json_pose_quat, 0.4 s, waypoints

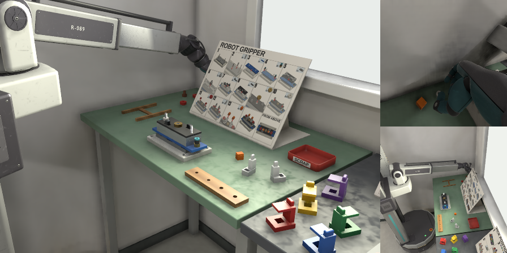R 902 -110 50, 26 13 -96, 42 -91 -1, 11, tips 17 26 104, 17 69 106, 6 36 87, -9 31 78, -18 32 70. Base. Camera -479 -951 529, 75 54 -38, 58 -81 0
{"arm": {"position": [0.902, -0.110, 0.050], "rotation": [0.034, -0.967, -0.210, -0.142], "gripper": 0.011, "thumb": [0.017, 0.026, 0.104], "index": [0.017, 0.069, 0.106], "middle": [0.006, 0.036, 0.087], "ring": [-0.009, 0.031, 0.078], "little": [-0.018, 0.032, 0.070]}, "base": [0.000, 0.000, 0.000]}

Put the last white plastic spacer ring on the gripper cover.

{"arm": {"position": [0.902, -0.115, -0.005], "rotation": [0.029, -0.970, -0.196, -0.142], "index": [0.017, 0.069, 0.105], "middle": [0.007, 0.036, 0.086], "little": [-0.018, 0.032, 0.071]}}
